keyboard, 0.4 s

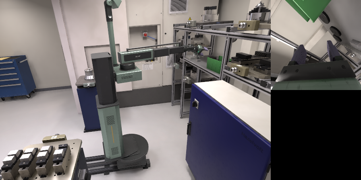R 729 371 1784, 92 32 22, -38 78 49, 63. Base. Camera 836, -2 40 92, 100 6 0

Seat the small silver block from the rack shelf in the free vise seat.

> a11 w78 k43 q13 l10
